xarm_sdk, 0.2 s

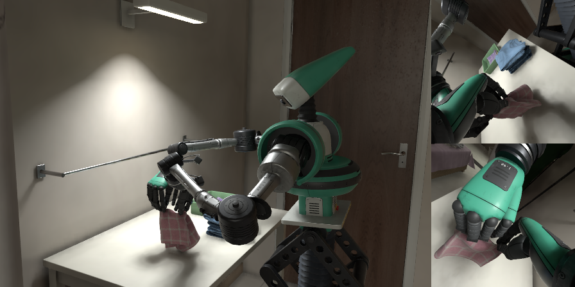R 471 219 980, 1 3 -100, 6 100 3, 0, tips 15 40 124, 22 51 126, 7 50 126, -12 47 122, -28 49 109. L 391 221 981, 22 -5 -97, 6 100 -4, 0, tips 13 -43 124, 18 -57 125, 2 -51 126, -12 -47 122, -28 -49 110. Base. Camera -242 1321 1414, 42 -90 -15, -91 -42 1
right.set_servo_cartesian([471.0, 218.8, 980.4, 178.2, 0.5, 176.8])
right.set_gripper_position(0)
right.move_thumb(15.1, 40.2, 124.3)
right.move_index(22.1, 50.8, 125.8)
right.move_middle(6.8, 50.2, 125.7)
right.move_ring(-12.3, 46.9, 121.8)
right.move_little(-27.9, 48.7, 109.2)
left.set_servo_cartesian([391.2, 220.9, 981.4, -177.6, 12.9, 177.3])
left.set_gripper_position(0)
left.move_thumb(13.2, -42.7, 124.3)
left.move_index(18.5, -56.9, 125.2)
left.move_middle(1.8, -50.7, 125.6)
left.move_ring(-12.2, -47.2, 121.9)
left.move_little(-27.5, -49.3, 109.7)
base.move(0.0, 0.0, 0.0)

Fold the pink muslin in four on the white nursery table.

right.set_servo_cartesian([490.6, 200.5, 1000.4, 178.2, 0.5, 176.7])
right.move_thumb(20.4, 78.5, 102.3)
right.move_index(18.7, 29.1, 114.5)
right.move_middle(4.8, 37.9, 119.4)
right.move_ring(-12.3, 47.1, 121.8)
right.move_little(-27.9, 49.4, 109.1)
left.set_servo_cartesian([408.6, 202.2, 1001.5, -177.5, 12.8, 177.3])
left.move_thumb(20.1, -81.0, 101.7)
left.move_index(19.8, -35.5, 115.6)
left.move_middle(4.8, -39.5, 119.4)
left.move_ring(-12.2, -47.7, 121.5)
left.move_little(-27.6, -49.2, 109.7)
